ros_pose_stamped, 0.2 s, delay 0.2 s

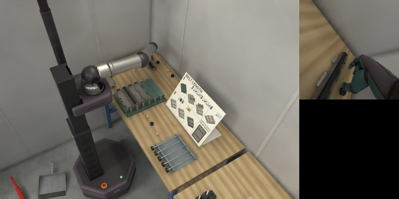R 677 379 60, 31 0 -95, -1 100 0, 31, tips 15 15 125, 15 78 125, 6 43 74, -10 40 66, -21 39 60. Base. Camera -182 -1120 1488, 32 57 -75, 87 -49 1
pose: {position: {x: 0.6765, y: 0.3788, z: 0.0601}, orientation: {x: -0.006, y: 0.988, z: 0.000, w: 0.157}}
gripper: {position: 0.0305}
thumb: {thumb_x: 0.0148, thumb_y: 0.0152, thumb_z: 0.1246}
index: {index_x: 0.0152, index_y: 0.0780, index_z: 0.1253}
middle: {middle_x: 0.0061, middle_y: 0.0435, middle_z: 0.0739}
ring: {ring_x: -0.0101, ring_y: 0.0400, ring_z: 0.0658}
little: {little_x: -0.0211, little_y: 0.0388, little_z: 0.0598}
base: {forward: 0.0000, left: 0.0000, turn_left: 0.000}

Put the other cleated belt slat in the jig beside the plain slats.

pose: {position: {x: 0.6789, y: 0.3782, z: 0.0367}, orientation: {x: -0.006, y: 0.988, z: 0.000, w: 0.157}}
gripper: {position: 0.0306}
thumb: {thumb_x: 0.0147, thumb_y: 0.0150, thumb_z: 0.1246}
index: {index_x: 0.0152, index_y: 0.0782, index_z: 0.1253}
middle: {middle_x: 0.0061, middle_y: 0.0433, middle_z: 0.0740}
ring: {ring_x: -0.0102, ring_y: 0.0400, ring_z: 0.0652}
little: {little_x: -0.0207, little_y: 0.0388, little_z: 0.0598}
base: {forward: 0.0001, left: 0.0000, turn_left: 0.000}
